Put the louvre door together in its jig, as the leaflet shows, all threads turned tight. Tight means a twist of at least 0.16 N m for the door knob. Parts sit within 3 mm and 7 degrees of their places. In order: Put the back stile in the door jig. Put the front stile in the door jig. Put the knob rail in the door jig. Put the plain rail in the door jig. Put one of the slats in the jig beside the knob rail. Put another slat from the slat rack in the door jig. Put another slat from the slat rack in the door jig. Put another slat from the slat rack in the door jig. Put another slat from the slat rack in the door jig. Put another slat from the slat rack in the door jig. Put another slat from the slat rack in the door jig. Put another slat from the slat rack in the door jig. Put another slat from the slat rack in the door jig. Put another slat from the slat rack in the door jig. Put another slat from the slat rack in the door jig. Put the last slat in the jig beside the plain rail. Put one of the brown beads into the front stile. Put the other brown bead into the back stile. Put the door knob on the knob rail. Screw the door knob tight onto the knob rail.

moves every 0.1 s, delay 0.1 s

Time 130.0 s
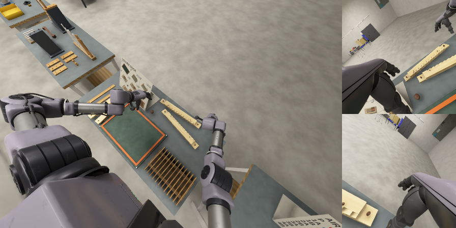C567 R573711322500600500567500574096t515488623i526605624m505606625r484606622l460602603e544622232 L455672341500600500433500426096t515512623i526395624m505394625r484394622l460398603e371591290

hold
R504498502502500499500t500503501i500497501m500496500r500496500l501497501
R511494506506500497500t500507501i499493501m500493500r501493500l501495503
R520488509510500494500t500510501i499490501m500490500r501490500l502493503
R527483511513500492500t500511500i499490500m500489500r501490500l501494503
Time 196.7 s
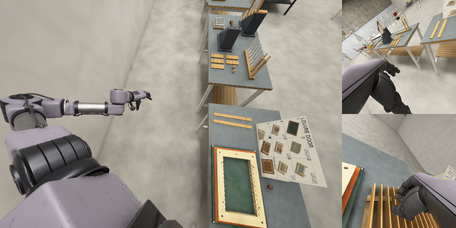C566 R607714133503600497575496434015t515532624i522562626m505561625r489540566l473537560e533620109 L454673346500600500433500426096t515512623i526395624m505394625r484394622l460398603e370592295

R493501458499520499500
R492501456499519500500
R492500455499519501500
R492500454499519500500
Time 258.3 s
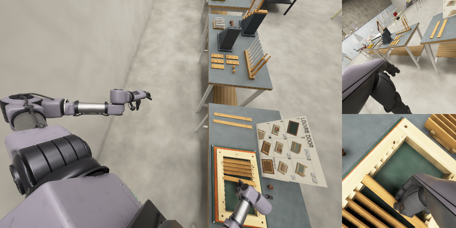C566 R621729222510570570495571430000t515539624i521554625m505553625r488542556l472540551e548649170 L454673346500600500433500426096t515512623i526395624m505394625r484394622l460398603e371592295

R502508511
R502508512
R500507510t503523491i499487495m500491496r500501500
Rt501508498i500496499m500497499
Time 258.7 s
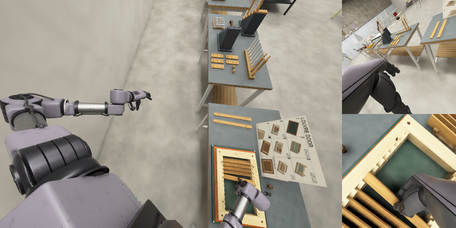C566 R622731224510571570496571429000t514539624i521553625m505553625r488542556l472540551e549649174 L454673346500600500433500426096t515512623i526395624m505394625r484394622l460398603e370592295

R499504506t500499500i500501500m500501500r500499500
R499503505500500501500r500499500
Ri500501499
Rt500500499m500500499
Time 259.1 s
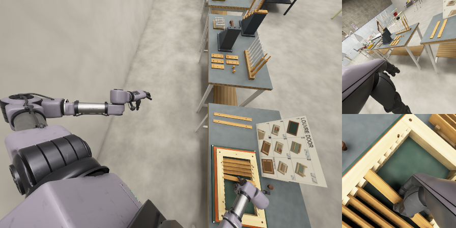C566 R622732226510571570495571430003t514536624i521555626m505554625r488542556l472540551e550649176 L454673346500600500433500426096t515512623i526395624m505394625r484394622l460398603e370592295

Rt500497500i500502500m500502500
Rt500495500i501506500m500506500r500499503l500499502
Rt501496500m500507500r500499505l500499504
R500500499t501498500m500504500r500498506l501498505
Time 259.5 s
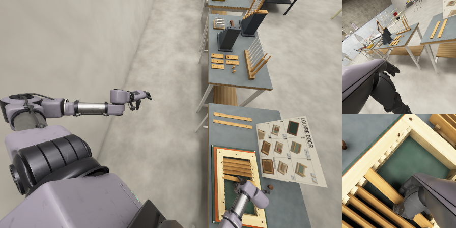C566 R622732226510571570495571429008t514534624i521558625m505557625r488541557l472539551e550648176 L454673346500600500433500426096t515512623i526395624m505394625r484394622l460398603e371592295

R500498498t501500500i500501500r500499506l500499505
R499491492r500500505l500499504
R498480485l500500503
R497467480499499500500
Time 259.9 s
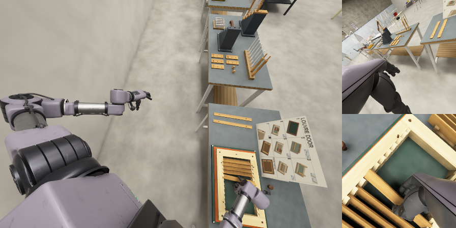C566 R622730225510571570495571429014t515532624i522561625m505561625r489540564l473538558e550649174 L454673347500600500433500426096t515512623i526395624m505394625r484394622l460398603e371592295

R496460477498500500500
R494471467495500501500
R492485455491500502500
R491495448489500502500
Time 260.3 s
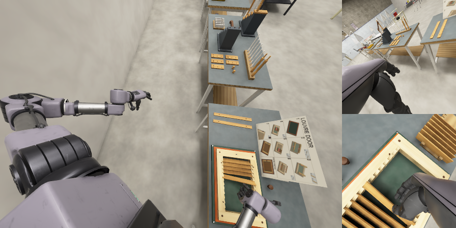C566 R620716214510574567495567426014t515532624i522561625m505561625r489540566l473538559e547647158 L454673347500600500433500426096t515512623i526395624m505394625r484394622l460398603e371592295

R490498447489500502500
R490500448489500502500
R490500447489501502500
R491499448489501502500
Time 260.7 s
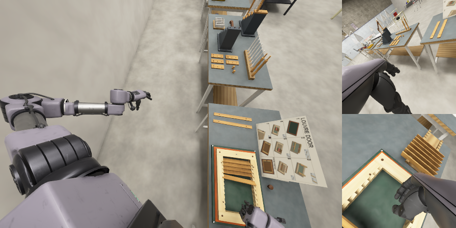C566 R616715193508583555493556417014t515532624i522561625m505561625r489540566l473538559e547642141 L454673346500600500433500426096t515512623i526395624m505394625r484394622l460398603e371592295

R491499448489500502500
R491499448489500502500
R490500447488501502500
R490500449488501502500
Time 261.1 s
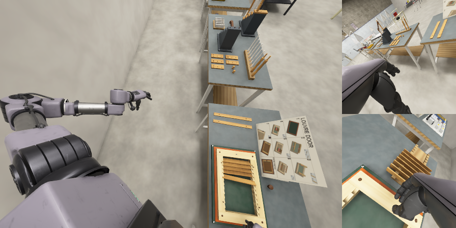C566 R611715167506592539491539408014t515532624i522561625m505561625r489540566l473538559e547633127 L454673346500600500433500426096t515512623i526395624m505394625r484394622l460398603e371592295

R490500448488500502500
R491499447489500502500
R490499447489501502500
R490500447488501502500
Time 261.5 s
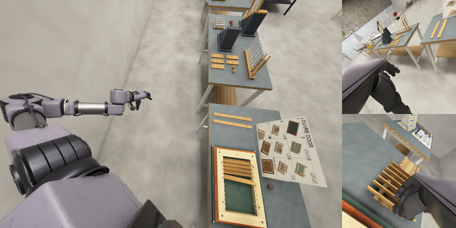C566 R607715144504597523489523403014t515532624i522561625m505561625r489540566l473538559e548624117 L454673346500600500433500426096t515512623i526395624m505394625r484394622l460398603e371592295

R490500448488501502500
R491500449489500502500
R491501450489500502500
R491510453490501501500
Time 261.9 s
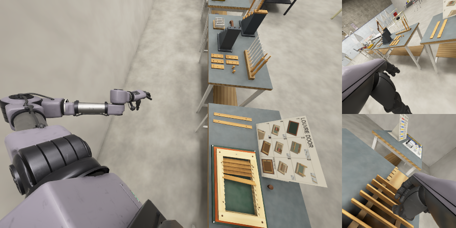C566 R603715120501600506488506401014t515532624i522561625m505561625r489540566l473538559e548617111 L454673346500600500433500426096t515512623i526395624m505394625r484394622l460398603e371592295

R492520462491501501500
R495526477
R498524492498500500500
R500515499
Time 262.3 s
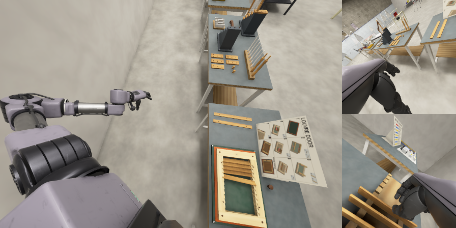C566 R600722103499600494487494401014t515532624i522561625m505561625r489540566l473538559e544622114 L454673346500600500433500426096t515512623i526395624m505394625r484394622l460398603e371592295

hold
hold
hold
R500500501
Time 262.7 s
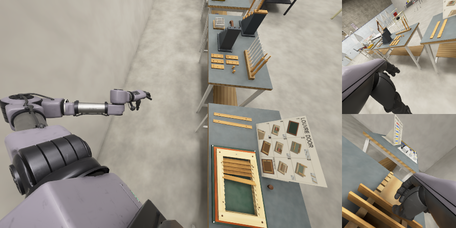C566 R600726103499600493487493401014t515532624i522561625m505561625r489540566l473538559e543626117 L454673346500600500433500426096t515512623i526395624m505394625r484394622l460398603e370592295

hold
R500500501
hold
R500500501
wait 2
R500488500
R501476503
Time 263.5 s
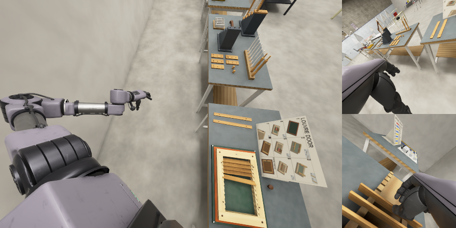C566 R600726103499600493487493401014t515532624i522561625m505561625r489540566l473538559e542626117 L454673346500600500433500426096t515512623i526395624m505394625r484394622l460398603e370592295

R503474516504500499500
R505478533508500499500
R507488544510501499500
R509496549511501498500
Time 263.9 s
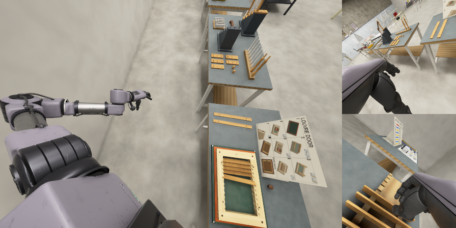C566 R601716110501600499487499401014t515532624i522561625m505561625r489540566l473538559e546616110 L454673346500600500433500426096t515512623i526395624m505394625r484394622l460398603e370592295

R509500551512501497500
R508500551512501497500
R509500551512500498500
R508501550512500498500
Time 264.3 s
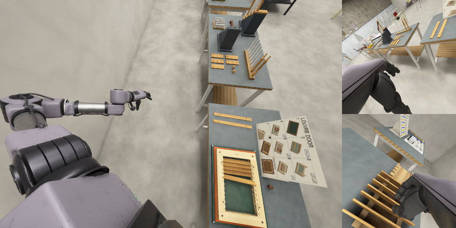C566 R605715133505599515486516402014t515532624i522561625m505561625r489540566l473538559e548620113 L454673346500600500433500426096t515512623i526395624m505394625r484394622l460398603e371592295

R509501550512501497500
R508500550512501497500
R508500550512500497500
R509501550512500497500
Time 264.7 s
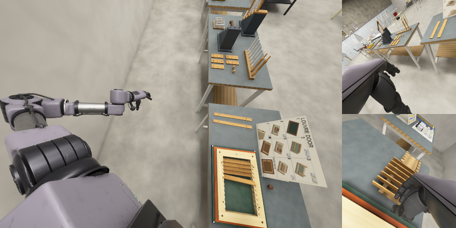C566 R609715156509594532486533407014t515532624i522561625m505561625r489540566l473538559e547628120 L454673346500600500433500426096t515512623i526395624m505394625r484394622l460398603e370592295

R509501550511501498500
R509501550511501497500
R509501551512501497500
R508501551512501497500
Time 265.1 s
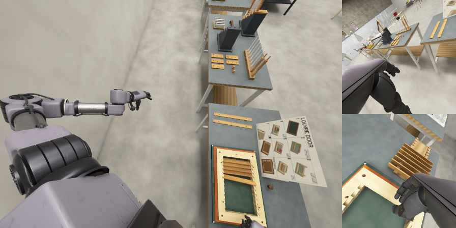C566 R613715178513587548487549414014t515532624i522561625m505561625r489540566l473538559e545637132 L454673346500600500433500426096t515512623i526395624m505394625r484394622l460398603e370592295

R508500550512500497500
R508501549511500497500
R508504548511501497500
R507508544510501498500
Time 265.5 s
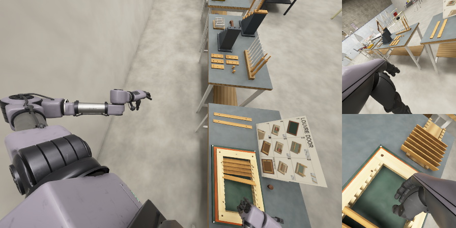C566 R616715201517577562489564424014t515532624i522561625m505561625r489540566l473538559e544644146 L454673346500600500433500426096t515512623i526395624m505394625r484394622l460398603e370592295

R505515529507500498500
R502518513503500499500
R500513503
R500504500
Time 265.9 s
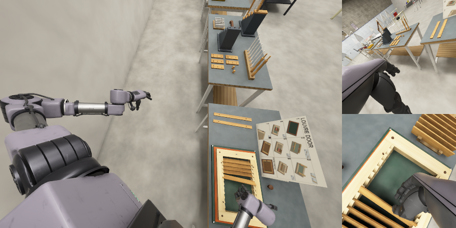C566 R619721215519569570490572431014t515532624i522561625m505561625r489540566l473538559e544648158 L454673346500600500433500426096t515512623i526395624m505394625r484394622l460398603e370592295

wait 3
R500500500
hold
R500500499
hold
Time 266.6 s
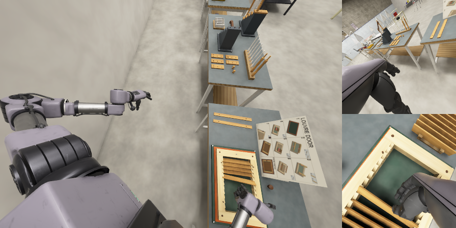C566 R619722215519569570490572431014t515532624i522561625m505561625r489540566l473538559e544648158 L454673346500600500433500426096t515512623i526395624m505394625r484394622l460398603e370592295

hold
hold
R512501500501500500500
R523501499
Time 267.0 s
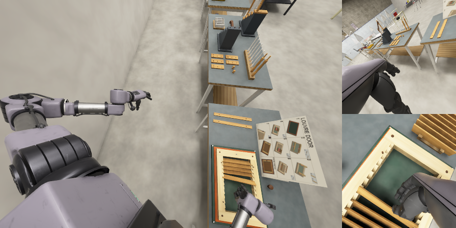C566 R619722215519569570490572431014t515532624i522561625m505561625r489540566l473538559e544648158 L454673346500600500433500426096t515512623i526395624m505394625r484394622l460398603e370592295

R531500498
R531502499
R527507504
R520511509
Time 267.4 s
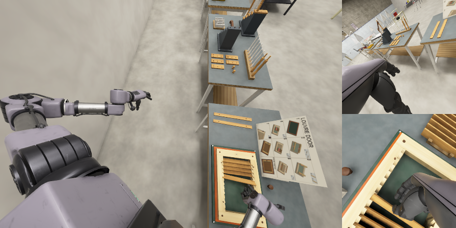C566 R632723214519568571490573432014t515532624i522561625m505561625r489540566l473538559e553646162 L454673346500600500433500426096t515512623i526395624m505394625r484394622l460398603e371592295

R511512512
R505510511
R501507507
hold
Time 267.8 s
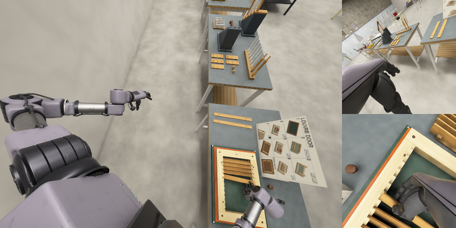C566 R636728219519568571490573432014t515532624i522561625m505561625r489540566l473538559e559645172 L454673346500600500433500426096t515512623i526395624m505394625r484394622l460398603e370592295

R500500500
Rt500501500i500499500m500499500
R500500500500499500500t500504500i500496500m500496500
Rm500496500
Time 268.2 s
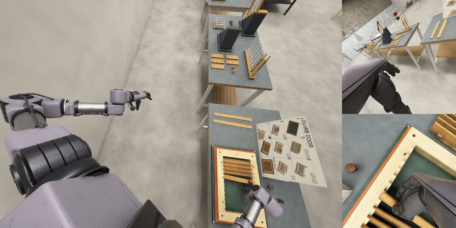C566 R636728219519569570490573432013t515533624i522561625m505561625r489540566l473538559e559645173 L454673346500600500433500426096t515512623i526395624m505394625r484394622l460398603e370592295

Rt500504500i500496500m500495500
Rt500504500i500496500m500495500
Rt500504500i500496500m500495500
Rt500499500i500495500m500499500
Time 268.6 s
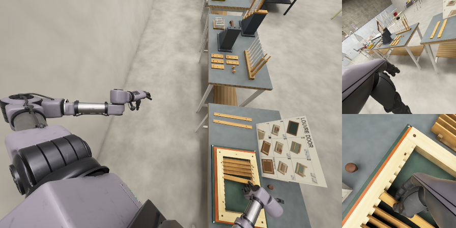C566 R636728219518569571490573432004t515537625i521556625m505555626r489540566l473538559e559645173 L454673346500600500433500426096t515512623i526395624m505394625r484394622l460398603e370592295

Rt500502499i500498500m500499499
Rt501513496i500495498m500494497r500500499l500500499
Rt503526490i499491496m500489495r500500497l500500497
Rt504532485i499486493m500486492
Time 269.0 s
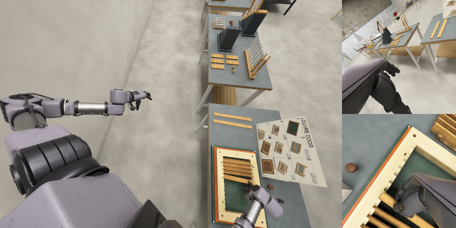C566 R636728219518569571490573432001t515538624i521554625m505554625r489540565l473538559e559645173 L454673346500600500433500426096t515512623i526395624m505394625r484394622l460398603e370592295

Rt504530486m500485492r500500497
Ri499485493r500500497l500500498
Rl500500498
Rr500500497l500500498
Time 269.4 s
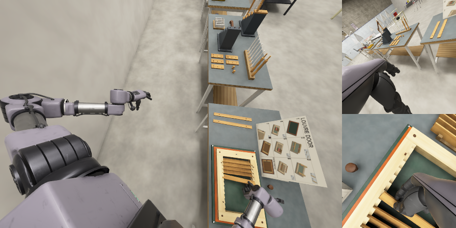C566 R636728219518569571490573432000t514539624i521554625m505554625r489540561l473538555e559645173 L454673346500600500433500426096t515512623i526395624m505394625r484394622l460398603e370592295

R500500500m500485492r500501497l500501498
R501501502499499501500
R501502504499498502500r500501498l500501498
R502503505500497502500
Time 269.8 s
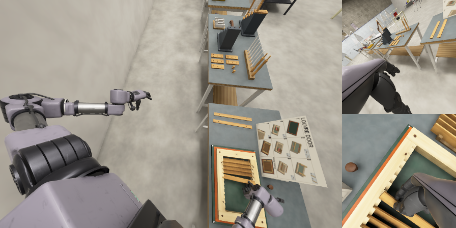C566 R636728220517569570490572431000t514539624i521554625m505554625r488541558l473538553e559645174 L454673346500600500433500426096t515512623i526395624m505394625r484394622l460398603e371592295

R502504504500497502500r500501498l500501498
R502504504500497502500
R502503504500497502500
R501503504500498502500
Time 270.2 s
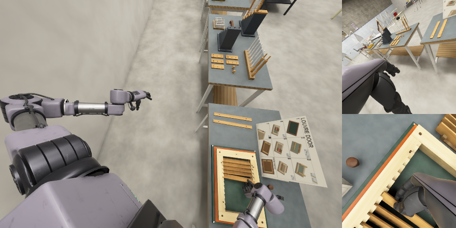C566 R637730222511569571491572431000t514539624i521554625m505554625r488542556l472539551e563643179 L454673346500600500433500426096t515512623i526395624m505394625r484394622l460398603e371592295

R501503504
R501504504
R501503504
R500502503
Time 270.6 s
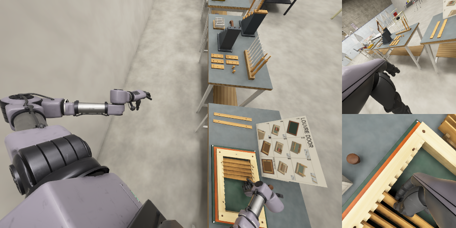C566 R637731223509570571491572431000t514539624i521554625m505554625r488542556l472540551e565642182 L454673346500600500433500426096t515512623i526395624m505394625r484394622l460398603e370592295

hold
hold
Rt504524490i499488495m500488494r500501500l500501500
Rt502510497i500495498m500495498
Rt500499500i500501500m500501500r500499500l500499500
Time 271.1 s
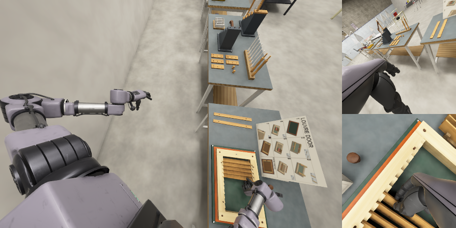C566 R637732224509570571491572431000t515539624i521554625m505554625r488543556l472540551e565642183 L454673346500600500433500426096t515512623i526395624m505394625r484394622l460398603e370592295

Rr500499500l500499500
Ri500501500
Rt500500499m500501500
Rt500498500i500502500m500502500
Rt500495500i500505500m500506500r500499502l500500502
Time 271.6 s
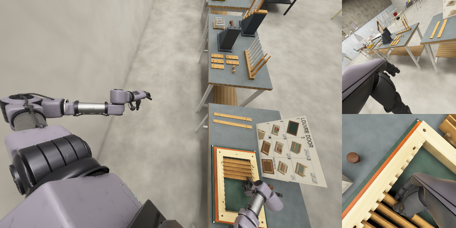C566 R637732224509570571491572431004t514537624i521556625m505556626r488542556l472539551e565642183 L454673346500600500433500426096t515512623i526395624m505394625r484394622l460398603e370592295

Rr500499505l500499504
Rt500497500m500503500r500498508l501498505
Rr500499506l500499505
R500492493t501500500r500500505l500499504
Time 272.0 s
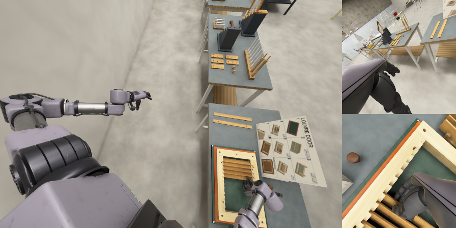C566 R637732224509570571491572431014t514532624i522561625m505561626r489540561l473538555e565642183 L454673346500600500433500426096t515512623i526395624m505394625r484394622l460398603e370592295

R498481486l500500503
R497468480r500500502
R495460477498499501500
R491468467494499501500
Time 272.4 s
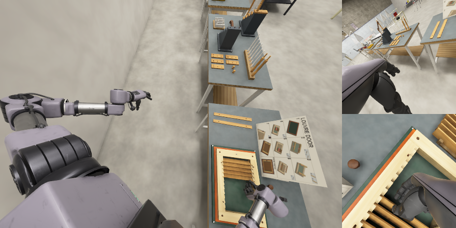C566 R636724219510570571491571431014t515532624i522561625m505561626r489540566l473537559e562644173 L454673346500600500433500426096t515512623i526395624m505394625r484394622l460398603e371592295

R486485456491500502500
R483495449490500502500
R484498448489499502500
R484499448489499502500
